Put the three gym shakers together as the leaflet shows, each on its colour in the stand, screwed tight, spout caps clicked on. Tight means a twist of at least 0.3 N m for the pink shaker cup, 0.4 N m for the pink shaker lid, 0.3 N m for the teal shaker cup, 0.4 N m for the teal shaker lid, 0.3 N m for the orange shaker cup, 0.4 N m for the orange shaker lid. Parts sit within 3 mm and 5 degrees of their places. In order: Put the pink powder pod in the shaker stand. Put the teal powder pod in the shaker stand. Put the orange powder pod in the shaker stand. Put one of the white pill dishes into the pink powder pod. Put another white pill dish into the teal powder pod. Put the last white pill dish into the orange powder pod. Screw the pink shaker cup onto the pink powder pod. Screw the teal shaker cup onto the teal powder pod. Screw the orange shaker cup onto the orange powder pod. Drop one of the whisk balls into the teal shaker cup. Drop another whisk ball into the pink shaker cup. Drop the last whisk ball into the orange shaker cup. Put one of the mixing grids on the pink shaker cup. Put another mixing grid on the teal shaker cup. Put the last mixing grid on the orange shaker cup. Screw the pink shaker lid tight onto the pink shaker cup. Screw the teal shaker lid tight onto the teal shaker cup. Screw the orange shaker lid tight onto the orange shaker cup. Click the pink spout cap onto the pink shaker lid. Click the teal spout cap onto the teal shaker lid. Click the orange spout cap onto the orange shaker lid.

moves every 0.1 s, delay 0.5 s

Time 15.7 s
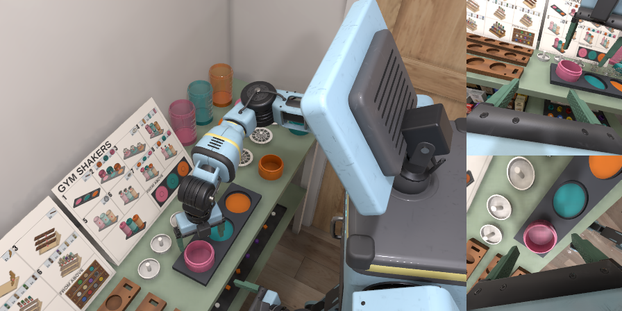C548 R481754404500600500591501540104e520688468 L497765365417531546549499587096e506722277

R534505553500501499500e550499539
R535508554e554501535
R534507553501501500500
R534507554501501500500
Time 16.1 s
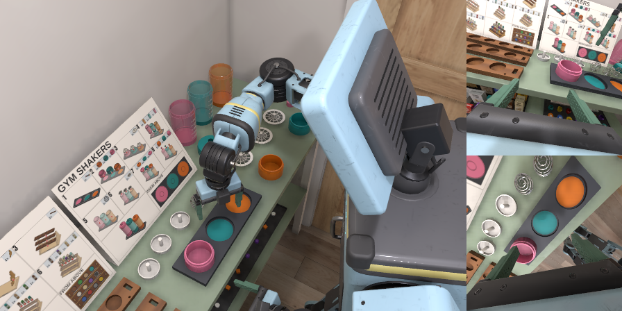C548 R494747425500600499592501539104e533683488 L497765365417531546549499587096e506722277

R533507553500501499500
R533506553500501499500
R533507553
R534508553501501500500
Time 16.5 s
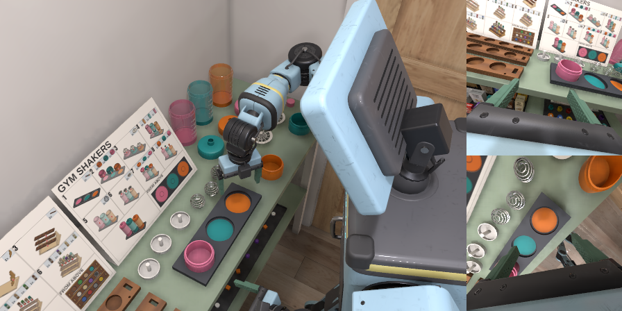C548 R508749448500600499593501538104e554682505 L497765365417531546549499587096e506723277

R534507553501502500500
R534507552
R533507553500501500500
R533507553500501500500e543499491
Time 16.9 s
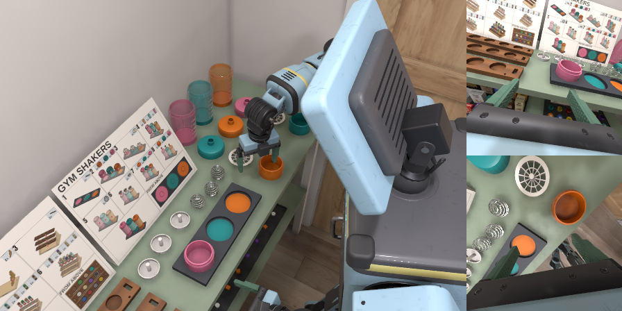C548 R523752471500600499593500537104e582682514 L497765365417531546549499587096e506722277

R533506554
R533506553500501500500
R535509553
R533508552501501499500
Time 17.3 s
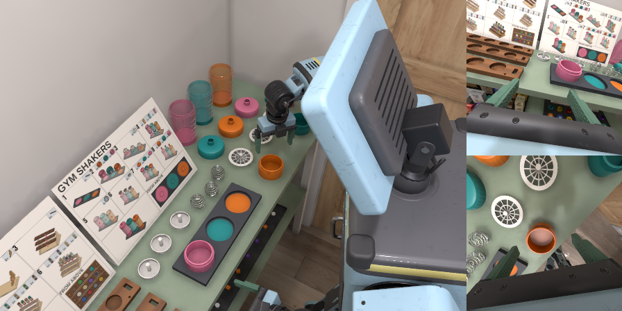C548 R537755494500600500594500535104e607681515 L497765365417531546549499587096e506722277

R531508550501501500500e515500493
R526509541e510502495
R519510529501501500500
R510507517 L499498500500500501500
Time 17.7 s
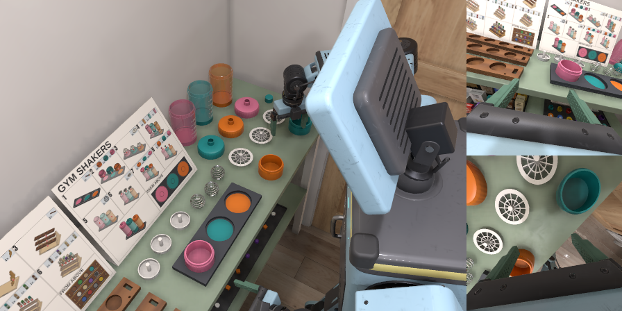C548 R552758517500600499594501534104e624681511 L497765365417532546549499587096e507721277

hold
R500501501
hold
hold
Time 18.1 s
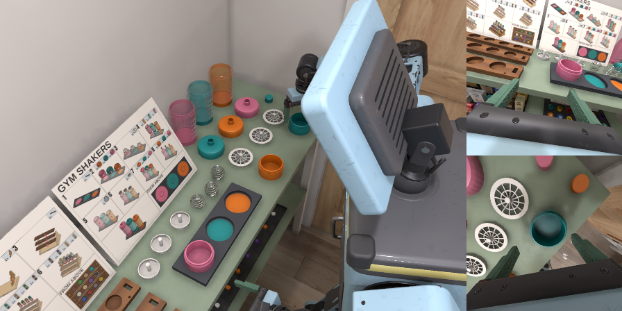C548 R564762537499600499594501533104e630681508 L497765365417532546549499587096e506722277

hold
R498501500
R497504500
R498512500
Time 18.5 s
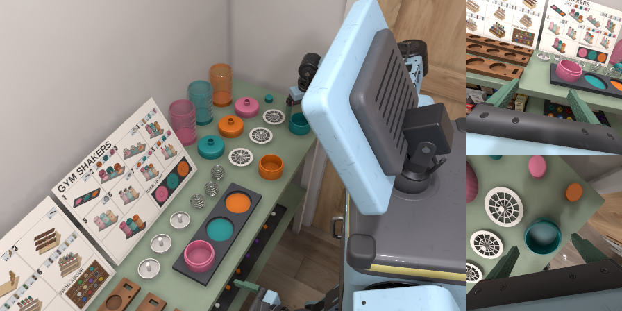C548 R566764540500600500595500532104e630680508 L497765365417531546549500587096e506722277

R499519501
R500523501
R499523500
R500515500
R500505500
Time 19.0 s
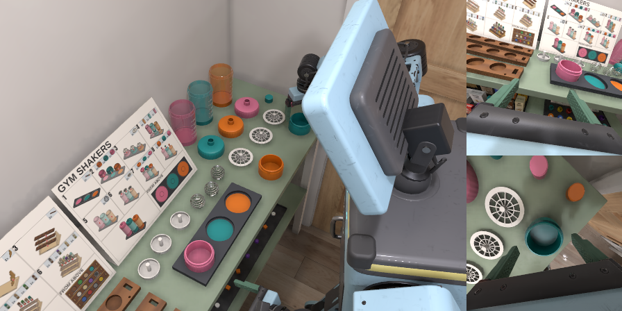C548 R565765540500600500595500532104e629680508 L497765365417531546549500587096e506722277

hold
hold
R500500500500500500468
hold
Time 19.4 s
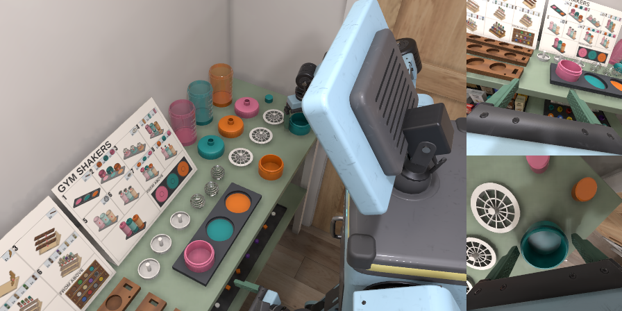C548 R565774540500600500595500532104e625681510 L497765365417531546549500587096e506722277

hold
hold
hold
hold
R499494499
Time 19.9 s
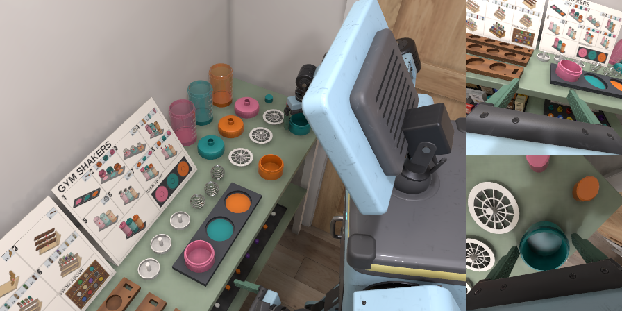C548 R565775540500600500595500532099e625681510 L497765365417531546549500587096e506722277

R498484497
R492473489e510501496
R485467477
R477467465
R472474455
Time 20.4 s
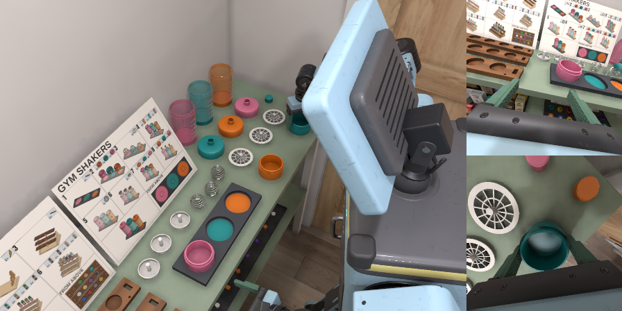C548 R565775540500600500595500532083e625681510 L497765365417531546549500587096e506722277

R467482450
R466489448
R466494447
R465496446499500500500
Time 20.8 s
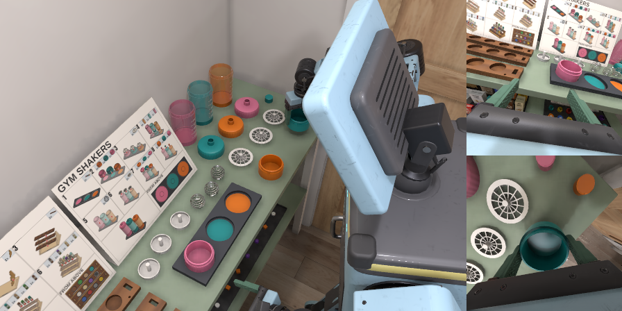C548 R561764535499600501595500532083e628681509 L497765365417531546549500587096e506722277

R466499446
R466500447
R466502446
R466503446e443504502
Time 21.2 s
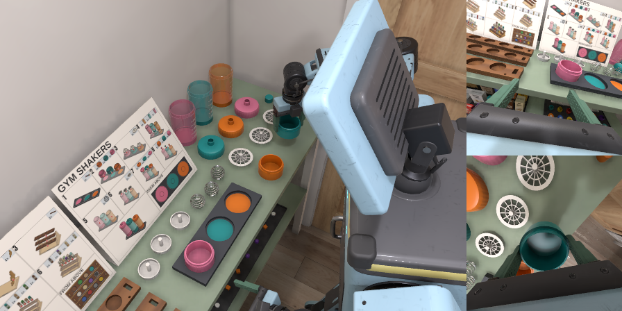C548 R548756514500600501595500532083e622680511 L497765365417531546549500587096e506722277

R465504447e438502497
R464504448 L500500500
R465505448
R465506447
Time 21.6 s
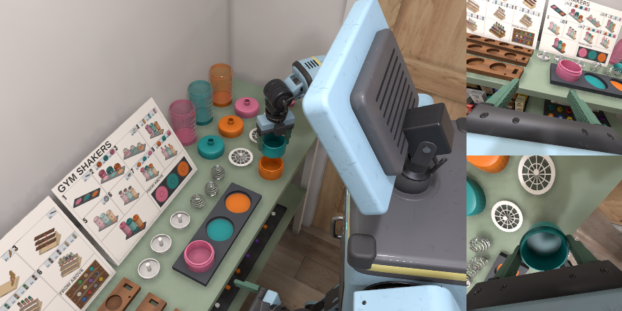C548 R533755491500600500595500532083e604682515 L497765365417531546549500587096e506722277

R466507447e439506475
R465507446e441506469
R466508448e447508466
R468509449e453509463
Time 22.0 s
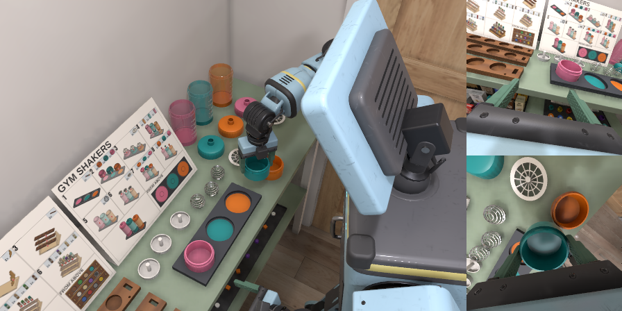C548 R518757468500600500595500532083e578683514 L497765365417531546549500587096e506722277

R474512459
R482513471
R491511485
R497505495
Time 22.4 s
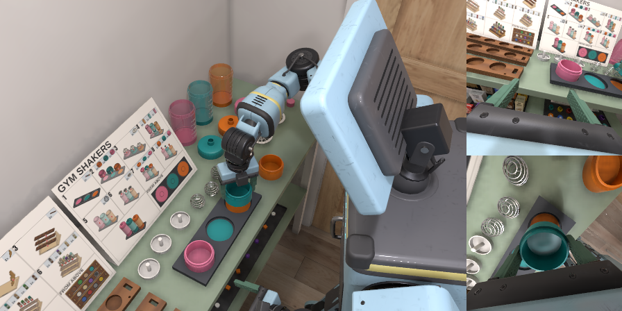C548 R504760445501600500595499532083e551686503 L497765365417531546549500587096e506723277

R499501500
hold
hold
R500500500
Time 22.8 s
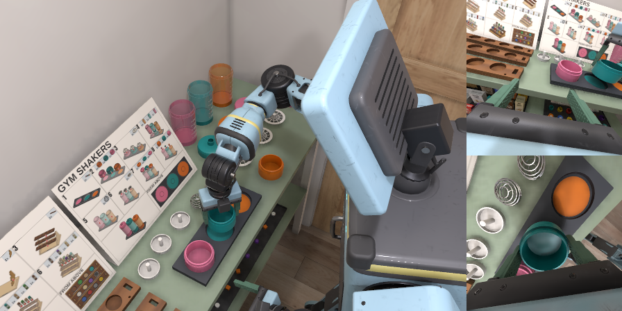C548 R492765427500600500595499532083e535691488 L497765365417531546549500587096e506722277

hold
hold
R501504500
R501508500
